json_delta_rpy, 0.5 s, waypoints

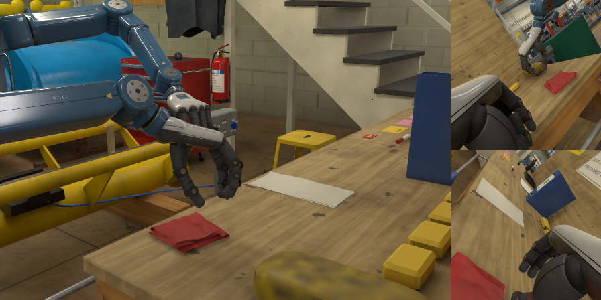R 752 -414 964, 24 -17 -96, 91 39 16, 38, tips 21 37 177, 30 96 178, 6 97 178, -18 97 173, -39 99 155. L 717 -47 963, 14 -39 -91, -33 85 -41, 0, tips 30 -63 114, 30 -74 177, 9 -62 106, -14 -57 94, -31 -55 85. Camera 681 -1382 1345, 10 96 -28, 99 -11 -1

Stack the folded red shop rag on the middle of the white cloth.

{"right": {"position": {"x": -2.7, "y": 56.8, "z": 25.9}, "rotation": {"roll": -9.0, "pitch": 8.6, "yaw": 9.1}, "thumb": {"thumb_x": 0.1, "thumb_y": 0.0, "thumb_z": 0.0}, "little": {"little_x": 0.0, "little_y": 0.2, "little_z": 0.0}}, "left": {"thumb": {"thumb_x": 0.0, "thumb_y": 0.1, "thumb_z": 0.1}, "index": {"index_x": 0.1, "index_y": -0.5, "index_z": 0.2}, "middle": {"middle_x": -0.1, "middle_y": 0.1, "middle_z": 0.1}, "ring": {"ring_x": 0.0, "ring_y": -0.2, "ring_z": 0.5}, "little": {"little_x": 0.0, "little_y": 0.2, "little_z": -0.1}}}
